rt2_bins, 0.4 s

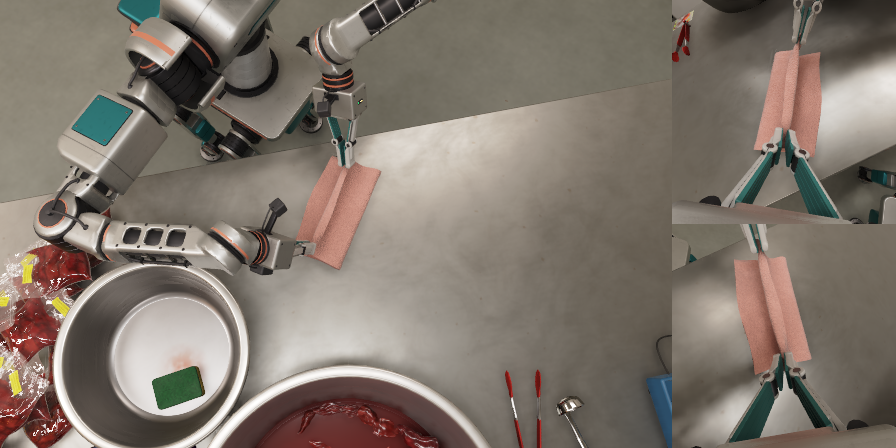R 561 -416 69, 30 42 -85, 91 15 39, 4. L 520 -199 70, 41 -44 -80, -91 -15 -39, 6. Camera 748 -588 1219, -14 21 -97, 83 55 0

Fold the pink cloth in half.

0 118 126 115 129 121 127 202 118 126 115 128 119 128 191
